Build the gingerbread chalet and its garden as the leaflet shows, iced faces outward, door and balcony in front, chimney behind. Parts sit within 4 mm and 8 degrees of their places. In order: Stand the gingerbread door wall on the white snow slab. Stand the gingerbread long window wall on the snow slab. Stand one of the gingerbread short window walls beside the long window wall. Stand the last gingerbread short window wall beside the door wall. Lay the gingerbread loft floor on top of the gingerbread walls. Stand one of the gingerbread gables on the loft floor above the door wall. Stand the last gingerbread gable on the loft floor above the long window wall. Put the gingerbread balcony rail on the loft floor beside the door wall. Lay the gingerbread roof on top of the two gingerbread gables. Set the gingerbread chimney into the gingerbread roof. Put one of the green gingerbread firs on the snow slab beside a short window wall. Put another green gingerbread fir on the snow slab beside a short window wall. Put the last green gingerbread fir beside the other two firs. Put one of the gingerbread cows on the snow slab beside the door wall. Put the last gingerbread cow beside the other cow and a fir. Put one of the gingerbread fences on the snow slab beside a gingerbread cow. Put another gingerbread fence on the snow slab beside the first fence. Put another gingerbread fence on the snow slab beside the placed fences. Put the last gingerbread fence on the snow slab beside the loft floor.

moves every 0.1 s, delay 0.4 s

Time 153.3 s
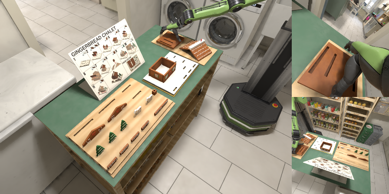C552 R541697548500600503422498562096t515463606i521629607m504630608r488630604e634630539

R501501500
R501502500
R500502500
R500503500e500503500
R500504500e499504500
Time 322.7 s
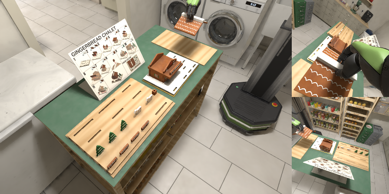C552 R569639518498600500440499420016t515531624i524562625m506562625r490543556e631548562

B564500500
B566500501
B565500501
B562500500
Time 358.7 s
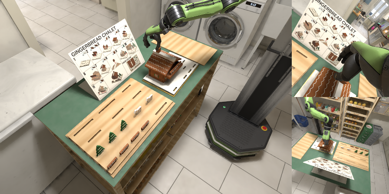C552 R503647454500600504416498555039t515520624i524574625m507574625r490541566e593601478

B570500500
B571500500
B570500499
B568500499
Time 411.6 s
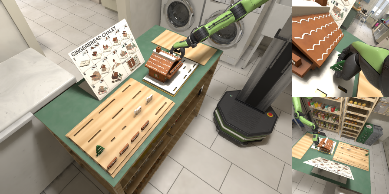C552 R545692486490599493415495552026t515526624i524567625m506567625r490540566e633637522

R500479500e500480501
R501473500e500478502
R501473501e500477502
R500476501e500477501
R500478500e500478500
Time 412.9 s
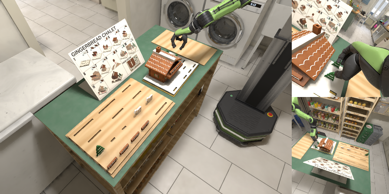C552 R545669486490599493415495552026t515526624i524567625m506567625r490540566e633615522

hold
R502497499501500499500t500494500i500507500m500507500
R503494498
R504491497502501498500
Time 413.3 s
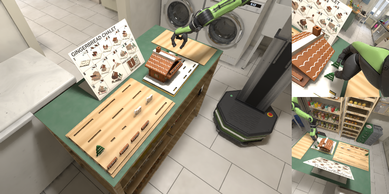C552 R545668486490599493415495552026t515526624i524567625m506567625r490540566e633613521

R506489497503501497500
R508484494503502496500
R510480492503502496500
R510476490502503497500
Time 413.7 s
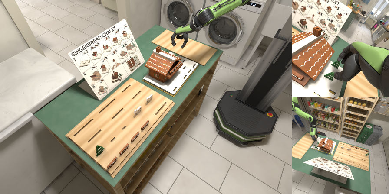C552 R545666485491599494415495553037t515521624i524573625m506573625r490540566e633613521

R510474490501503498500
R509473488499504500500
R508474487497504502500
R506478488496504502500
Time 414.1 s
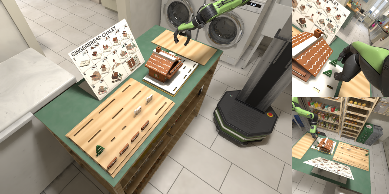C552 R549659483496600498416497555039t515520624i524574625m506574625r490540566e632612520

R505482490496504502500
R504487492497503502500
R502491495498501502500
R501495497499501501500
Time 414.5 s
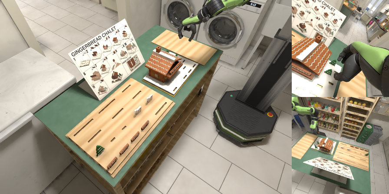C552 R553648478494600496420498559039t515520624i524574625m506574625r490540566e631611519

hold
hold
hold
R500500500 B501500500
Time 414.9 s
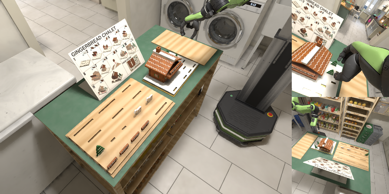C552 R554643475491599492422498562039t515520624i524574625m506574625r490540566e630611519

B506500500
B512500500
B519500501
B526500501
B532500501
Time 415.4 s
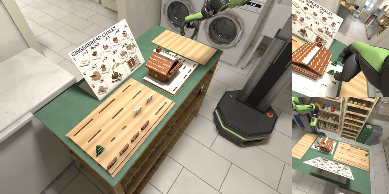C552 R554642475491599492422498563039t515520624i524574625m506574625r490540566e630611518

B538500501
B543500501
B548500501
B553500501
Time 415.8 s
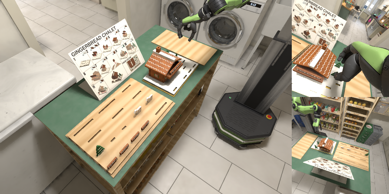C552 R548642468491599492422498563039t515520624i524574625m506574625r490540566e626611512

B558500502
B562500502
B565500502
B568500502
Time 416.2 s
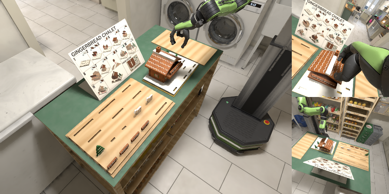C552 R536642452491599492422498562039t515520624i524574625m506574625r490540566e614611498

B571500502
B573500502
B573500502
B574500502
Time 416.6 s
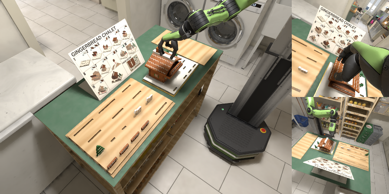C552 R520642430492599492422498562039t515520624i524574625m506574625r490540566e598611477

B574500502
B574500502
B572500502
B570500502
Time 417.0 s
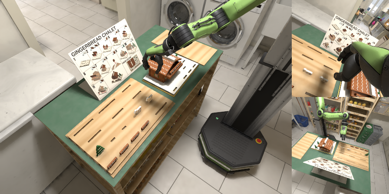C552 R501643404492599492421498562039t515520624i524574625m506574625r490540566e579611452

B568500502
B565500502
B562500502
B558500502
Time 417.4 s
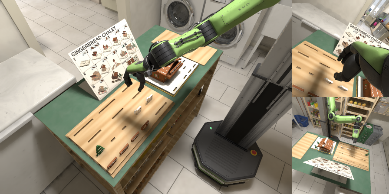C552 R482643378492599492421498561039t515520624i524574625m506574625r490540566e560611426

B554500501
B548500501
B543500501
B538500501
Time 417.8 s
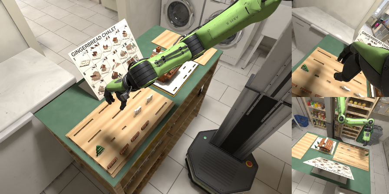C552 R465643355492599492421498561039t515520624i524574625m506574625r490540566e543611403

B532500501
B525500501
B519500500
B513500500
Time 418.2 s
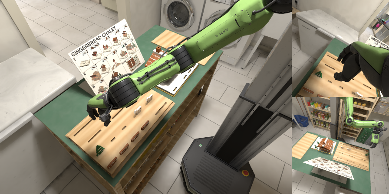C552 R453643338492599492420498561039t515520624i524574625m506574625r490540566e530611386

B507500500
hold
hold
R499500502
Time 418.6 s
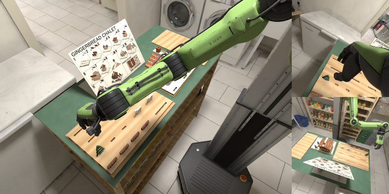C552 R447643330492599492420498560039t515520624i524574625m506574625r490540566e523611376

R497501504501501499500
R495502506502501498500
R494503506503501498500
R495502506
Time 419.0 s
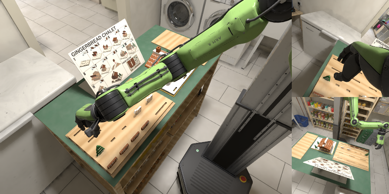C552 R447642329492599492420498560039t515520624i524574625m506574625r490540566e522611375

R497501505501501499500
hold
hold
hold
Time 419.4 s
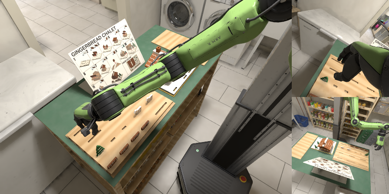C552 R444644332494600495421498561039t515520624i524574625m506574625r490540566e521610374

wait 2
R500502500
R500507500e500508500
R501514499e500516500
R500520499e500521500
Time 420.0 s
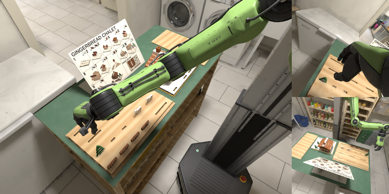C552 R444644333495600496422498562039t515520624i524574625m506574625r490540566e520610374

R500523499e500522500
R500527500e501523500
R500527500e501523500
R501523500e500522500
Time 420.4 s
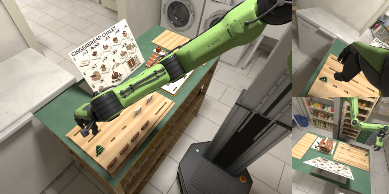C552 R444647333495600496422498562039t515520624i524574625m506574625r490540566e520613374

R501521500e500521500
R500521500e500521500
R500521500e500521500
R500521499e500521500
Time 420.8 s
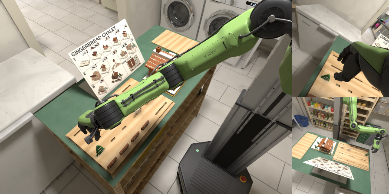C552 R444658333495600495421499562039t515520624i524574625m506574625r490540566e521623374

R500521499e500521500
R500522500e500522500
R500522500e500522500
R500521500e500522500
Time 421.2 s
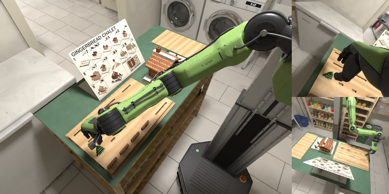C552 R444668333495600495422499562039t515520624i524574625m506574625r490540566e521632374

R500522500e500522500
R500522500e500522500
R501523500e500522500
R501520499e500521500
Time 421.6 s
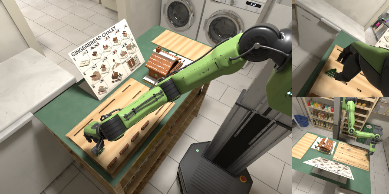C552 R444677333495600495422499562039t515520624i524574625m506574625r490540566e521642374

R500516499e499520500
R500510500e498515500
R500505500
hold
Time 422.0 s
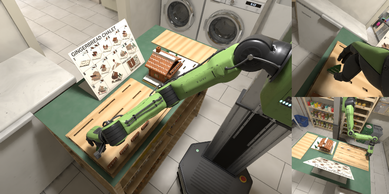C552 R444687333495600495422499562039t515520624i524574625m506574625r490540566e521651374

hold
hold
hold
Rt500504500i500495500m500496500
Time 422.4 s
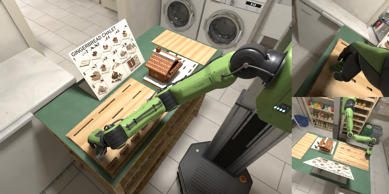C552 R444692333495600496422498562039t515520624i524574625m506574625r490540566e520657374

hold
Rt500504500i500495500m500496500
Rt500503500i500495500m500496500
Rt500503500i500495500m500496500
Ri500495500m500496500
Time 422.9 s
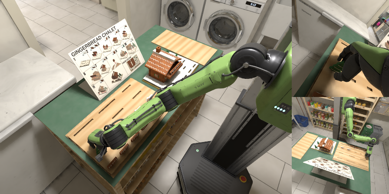C552 R444692333495600496422499562037t515521624i524573625m506574625r490540566e520657374

Rt500503500i500495500m500496500
Rt500503500i500495500m500496500
Rt500503500i500495500m500496500
Rt500503500i500495500m500496500
